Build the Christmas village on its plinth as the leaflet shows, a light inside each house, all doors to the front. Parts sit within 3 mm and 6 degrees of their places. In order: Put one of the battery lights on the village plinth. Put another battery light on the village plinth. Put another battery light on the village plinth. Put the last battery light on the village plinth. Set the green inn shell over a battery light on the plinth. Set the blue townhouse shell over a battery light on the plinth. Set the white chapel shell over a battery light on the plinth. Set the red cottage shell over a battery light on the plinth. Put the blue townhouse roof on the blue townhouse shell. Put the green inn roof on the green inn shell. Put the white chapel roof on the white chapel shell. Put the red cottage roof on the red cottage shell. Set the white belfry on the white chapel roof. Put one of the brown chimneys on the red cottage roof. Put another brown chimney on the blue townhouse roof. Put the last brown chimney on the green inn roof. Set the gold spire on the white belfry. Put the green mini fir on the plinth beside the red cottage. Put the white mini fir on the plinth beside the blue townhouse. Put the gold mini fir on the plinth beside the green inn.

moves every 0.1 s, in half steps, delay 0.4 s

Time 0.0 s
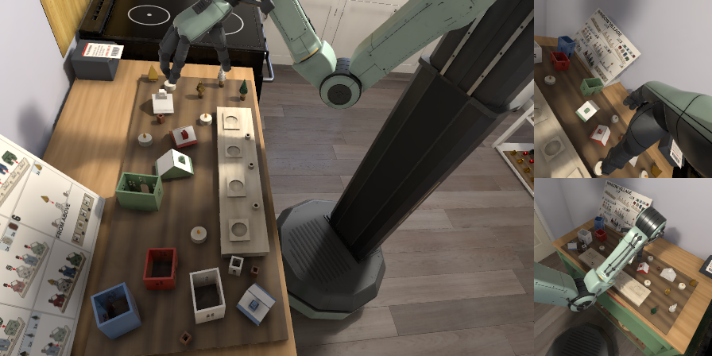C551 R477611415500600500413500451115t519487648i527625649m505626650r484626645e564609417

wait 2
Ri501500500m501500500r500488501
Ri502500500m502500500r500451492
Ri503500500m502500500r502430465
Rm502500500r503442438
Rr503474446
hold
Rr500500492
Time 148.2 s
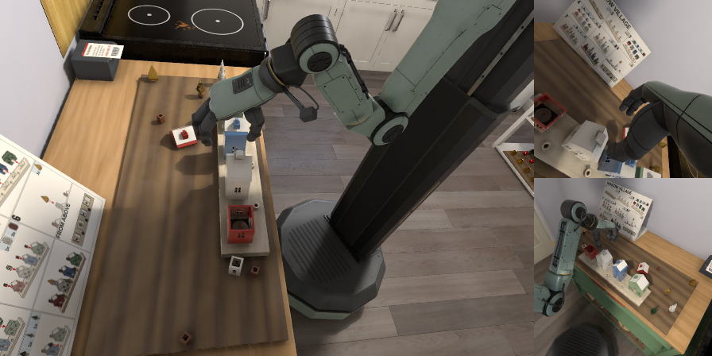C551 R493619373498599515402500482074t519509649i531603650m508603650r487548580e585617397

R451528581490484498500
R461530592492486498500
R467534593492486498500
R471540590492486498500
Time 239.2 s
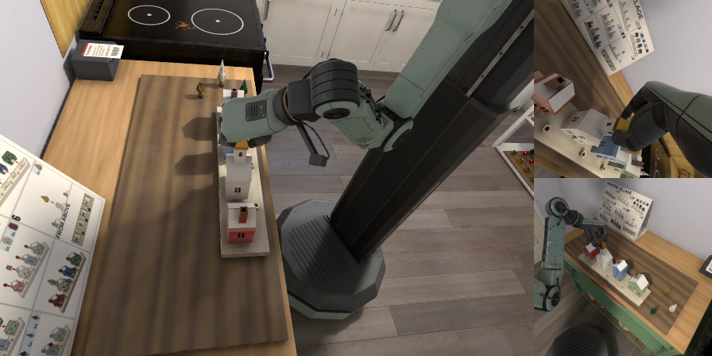C551 R504621369497588547400501492013t520533649i520577650m508554576r487552567e591618391

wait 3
Rt500508498i501493498
Rt500503499i500497499
Rt500499500i500501500
hold
Rt500499500
Ri500501500
Rt501498500i500502500
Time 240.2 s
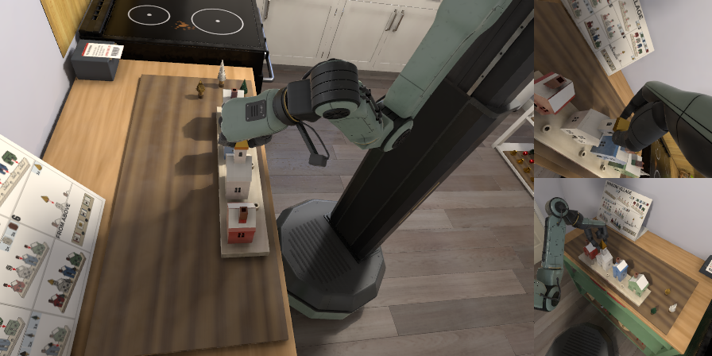C551 R504621369497588547400501492015t519532649i520578650m508554576r487552567e591618391

Rt500495500i499506500m500500502r500499502
Rt500493500i499508500m500499507r500498506
Rm500498509r500499506
Rt500498499m499499509r500499507
Rm499500506r500499506
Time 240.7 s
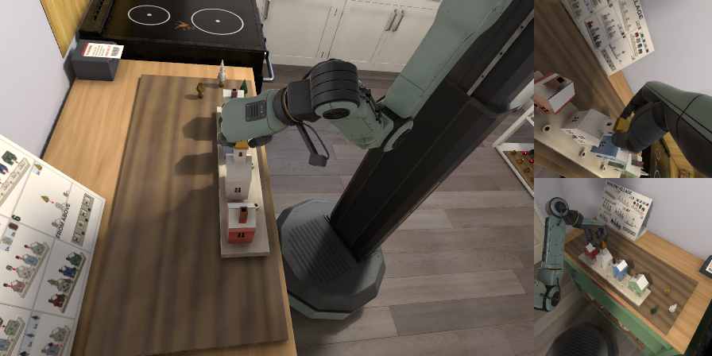C551 R504621369497588547400501492019t520529649i520581650m508554576r487551568e591618391

Rm500500503r500499505
Rm500501502
hold
hold
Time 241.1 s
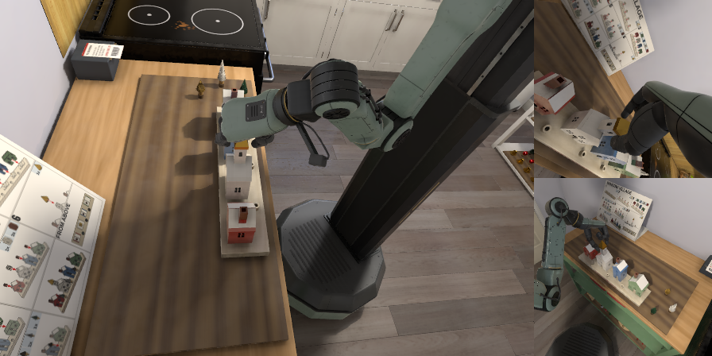C551 R504621369497588547400501492026t519525649i519588650m508552587r487549577e591618391

Rm500500501
R500498500
R500496498
R501492496
R500488492500498500500
R501484488500496500500
R502482484502496500500
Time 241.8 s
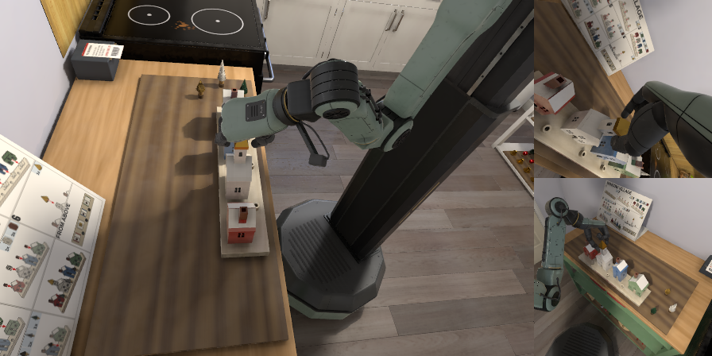C551 R504620369497588547400501492026t519525648i519588650m508552589r487549579e590618391

R502478480504494501500
R503476476506490501500
R504476472506488501500
R506476473505490503500
